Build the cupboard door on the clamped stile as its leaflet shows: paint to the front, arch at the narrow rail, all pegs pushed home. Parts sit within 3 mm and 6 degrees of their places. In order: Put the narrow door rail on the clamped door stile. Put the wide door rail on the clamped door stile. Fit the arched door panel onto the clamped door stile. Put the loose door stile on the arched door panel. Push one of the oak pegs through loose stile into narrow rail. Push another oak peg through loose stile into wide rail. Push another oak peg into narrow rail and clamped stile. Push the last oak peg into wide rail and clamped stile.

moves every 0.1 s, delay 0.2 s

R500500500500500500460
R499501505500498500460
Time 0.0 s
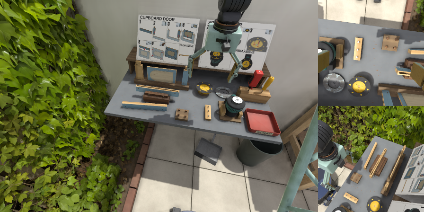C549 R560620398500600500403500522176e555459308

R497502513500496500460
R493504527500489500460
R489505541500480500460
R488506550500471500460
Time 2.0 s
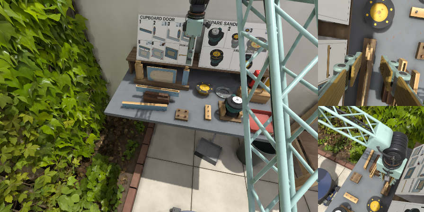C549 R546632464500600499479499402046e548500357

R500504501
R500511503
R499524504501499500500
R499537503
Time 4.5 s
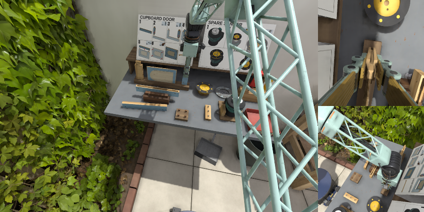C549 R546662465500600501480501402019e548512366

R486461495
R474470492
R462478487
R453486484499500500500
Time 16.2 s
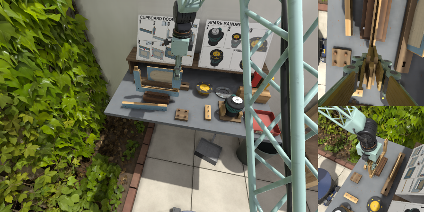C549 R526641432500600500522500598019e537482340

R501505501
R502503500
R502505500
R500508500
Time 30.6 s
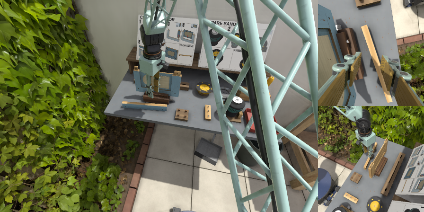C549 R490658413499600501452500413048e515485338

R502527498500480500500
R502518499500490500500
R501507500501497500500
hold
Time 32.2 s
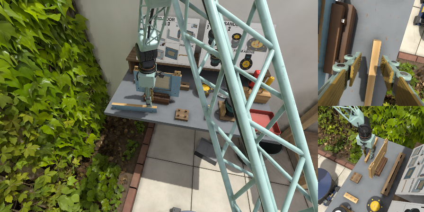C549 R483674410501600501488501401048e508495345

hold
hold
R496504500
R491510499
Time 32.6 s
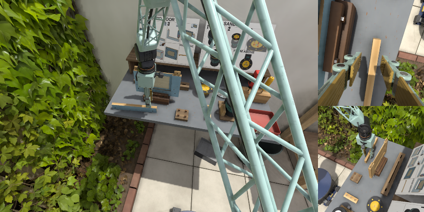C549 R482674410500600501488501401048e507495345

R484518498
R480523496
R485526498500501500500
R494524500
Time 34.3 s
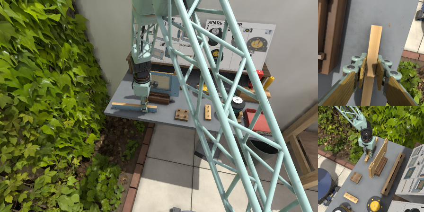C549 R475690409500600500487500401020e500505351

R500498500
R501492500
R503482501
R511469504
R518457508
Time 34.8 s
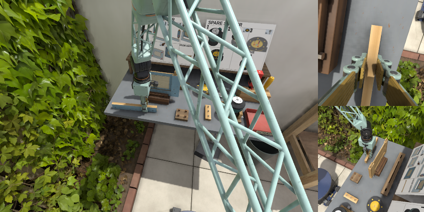C549 R475688409500600500487500401019e500505350

R522451509
R522450510499501500500
R523452510500502500500
R525452510500503500500
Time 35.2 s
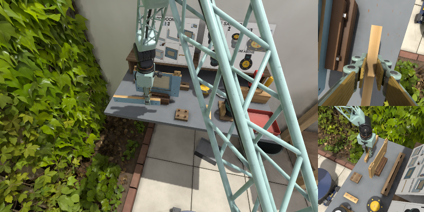C549 R482672411499600501488501401019e508494344

R526452509499503501500
R525452510499503501500
R525453512499503500500
R526453514500503500500
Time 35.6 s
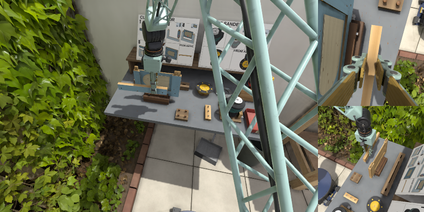C549 R492651415498600501484501401019e518482336

R527456519500503500500
R527460525
R525472529499501500500
R522484529
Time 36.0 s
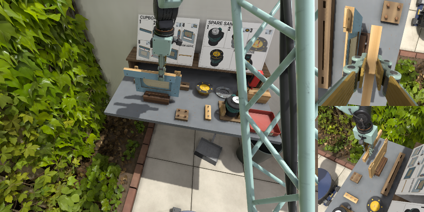C549 R503631421497600502480501402019e527475330

R515497522
R508504513
R503504506
R501502502
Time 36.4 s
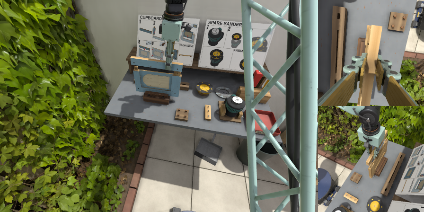C549 R512623432497600499479499402019e533477333

hold
hold
R500502500
R499504501
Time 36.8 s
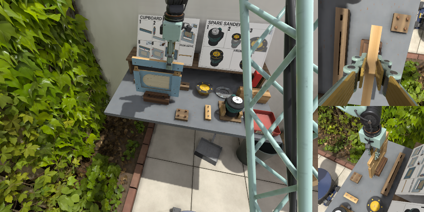C549 R513624434497600501479500402019e533478334

R499505501
R499504500
R499504500
R499504500
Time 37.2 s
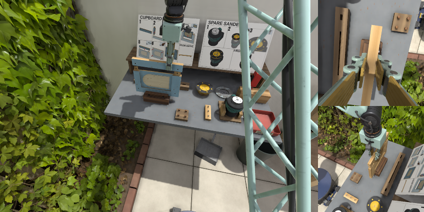C549 R513626434498600500479500402019e533479335

R500504500
R501503499
R501503500
R501503500
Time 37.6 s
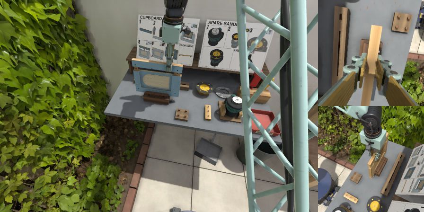C549 R513627434498600500479500402019e532479336

R501505501
R500507500500500499500
R499509500500500498500
R499510500500500498500
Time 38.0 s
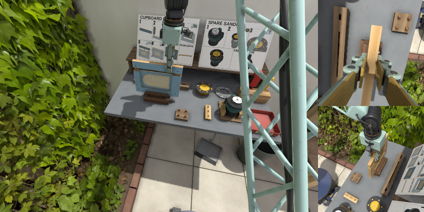C549 R513629434497600501479500402019e532480337

R500509500
R500508500
hold
hold
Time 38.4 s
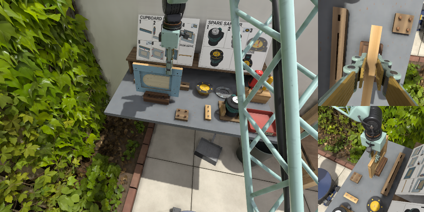C549 R513633434500600500479500402019e531482339

R500504500500500500521
hold
hold
hold
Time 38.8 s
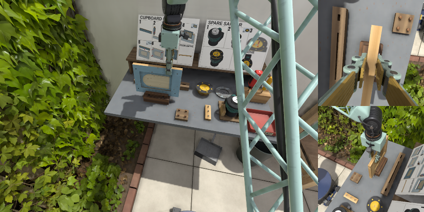C549 R513633434500600500479500402019e531482339

hold
R500499500
R500499500500500500487
R501493500
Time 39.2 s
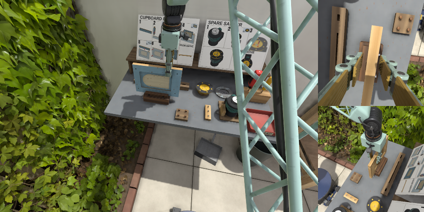C549 R513634434500600500479500402040e531482339

R503484500
R510472498
R517465495
R521468490
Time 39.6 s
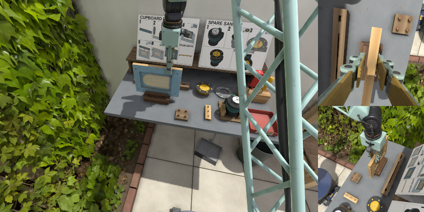C549 R514630434500600500479500402027e531481338

R522479484
R518494479500499497500
R514504474500497494500
R507518467500492488500
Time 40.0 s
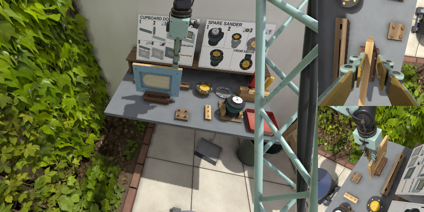C549 R523619429500600501479501402027e537473329

R504528462500488482500
R499533463501485477500
R498534467502484475500
R497535472502483475500
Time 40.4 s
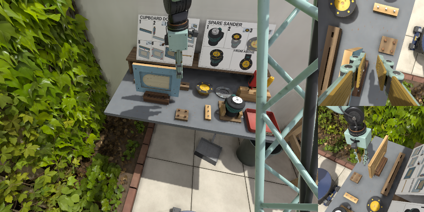C549 R526627415517598504492505400027e533469323

R498535474502483475500
R498537476502484475500
R499543477502484475500
R501548479502486479500
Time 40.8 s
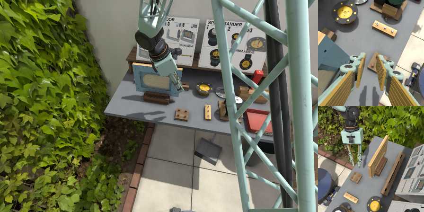C549 R525642403547587515519506402027e515473324

R502550483502490485500
R503549487501494491500
R503543492
R504534495
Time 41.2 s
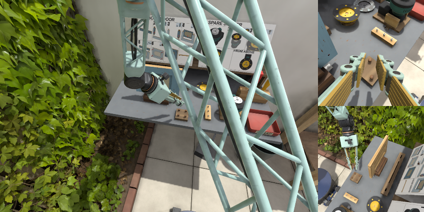C549 R526662394565572527537502407027e495489333

R503524498
R500514499
R500506499
hold
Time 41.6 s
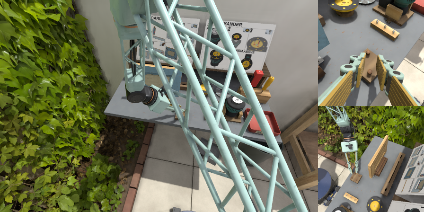C549 R528675393566570527538501407027e488501342

R500500500
hold
R500502500
R501506499
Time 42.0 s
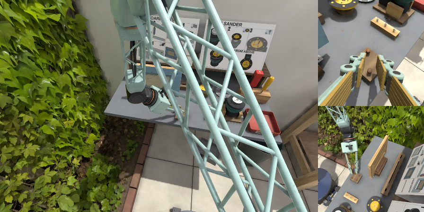C549 R527676393565570527538501407027e488502343

R501512499
R500516499
R500516500
R500510500
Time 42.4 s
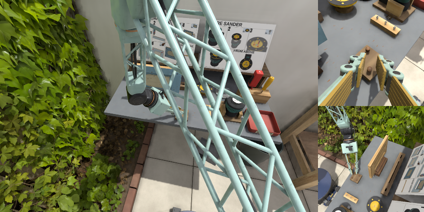C549 R528679392565571527537501407027e487504344

R500505500500500500473
hold
hold
hold
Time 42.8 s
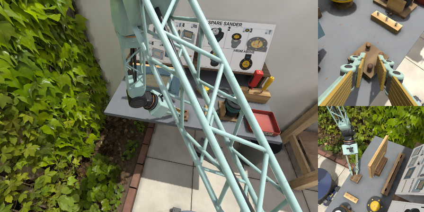C549 R528683392566570527537501407027e485508346

hold
hold
R500497500
R500490500
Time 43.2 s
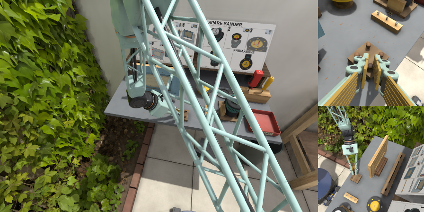C549 R528683392566570527538501407012e485509346

R499481501
R495472503
R488466508503503502500
R478464514511508505500
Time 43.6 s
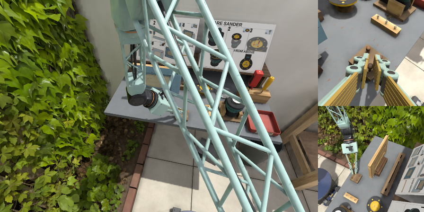C549 R527677393565571527538501407011e487505344

R470466517518513507500
R464471517523517510500
R462476516525519512500
R463480515526519514500
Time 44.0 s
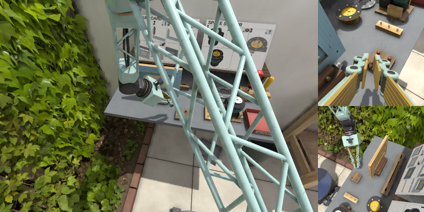C549 R517663398563571531523521405011e488494335

R463483514526519515500
R465486512526518515500
R466489511525518516500
R467489512525518517500
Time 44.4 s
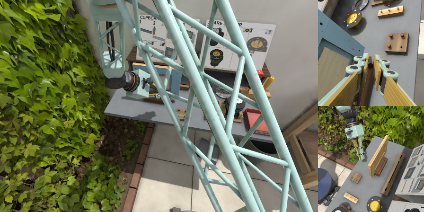C549 R501654405559570540488557418011e483490328

R467487512524518519500
R467486513524518519500
R467486513523518520500
R466487515523518521500
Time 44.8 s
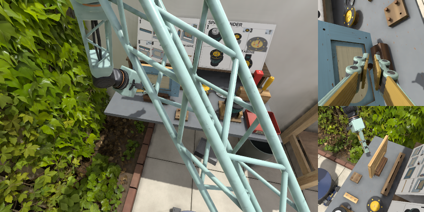C549 R487649410554568549452573451011e478489323

R465485517522517521500
R462483521521516521500
R464482524519515520500
R468484526516512517500
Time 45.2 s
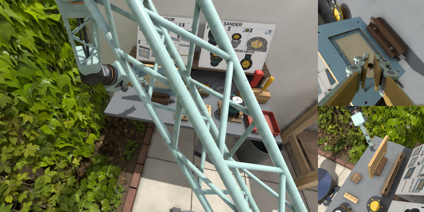C549 R472643417549566557423564492011e475489319

R476487523512508513500
R486492518508504508500
R494496512504501504500
R499499506
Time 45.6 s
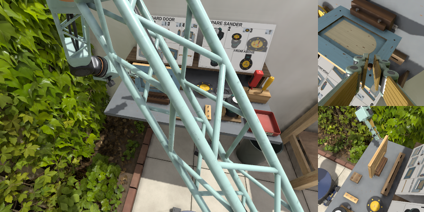C549 R460636427546565561412544519011e472490319

hold
hold
hold
R500501502
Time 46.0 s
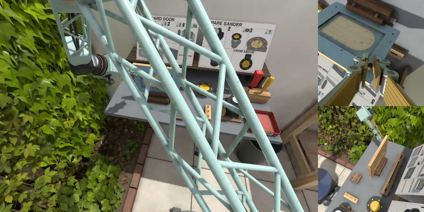C549 R459636429544564563411542519011e472491320

R501501504
R501501504
R501500504
R501499504
